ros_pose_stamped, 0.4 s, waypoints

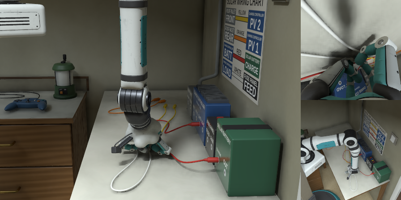R 431 -166 7, 38 43 -82, 55 61 58, 26, tips 0 28 100, 26 -8 108, 12 13 147, -12 13 147, -25 -8 109. Base. Camera -28 -1052 456, 45 85 -28, 89 -46 0
pose: {position: {x: 0.4315, y: -0.1659, z: 0.0070}, orientation: {x: 0.341, y: 0.890, z: 0.282, w: 0.108}}
gripper: {position: 0.0261}
thumb: {thumb_x: 0.0000, thumb_y: 0.0281, thumb_z: 0.1002}
index: {index_x: 0.0256, index_y: -0.0081, index_z: 0.1080}
middle: {middle_x: 0.0122, middle_y: 0.0127, middle_z: 0.1467}
ring: {ring_x: -0.0119, ring_y: 0.0128, ring_z: 0.1467}
little: {little_x: -0.0254, little_y: -0.0085, little_z: 0.1087}
base: {forward: 0.0000, left: 0.0000, turn_left: 0.000}

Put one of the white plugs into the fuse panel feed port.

pose: {position: {x: 0.4308, y: -0.1665, z: 0.0087}, orientation: {x: 0.341, y: 0.891, z: 0.281, w: 0.107}}
gripper: {position: 0.0111}
thumb: {thumb_x: 0.0000, thumb_y: 0.0280, thumb_z: 0.1003}
index: {index_x: 0.0257, index_y: -0.0081, index_z: 0.1079}
middle: {middle_x: -0.0006, middle_y: 0.0090, middle_z: 0.1399}
ring: {ring_x: 0.0000, ring_y: 0.0095, ring_z: 0.1413}
little: {little_x: -0.0247, little_y: -0.0082, little_z: 0.1087}
base: {forward: 0.0005, left: -0.0002, turn_left: 0.000}
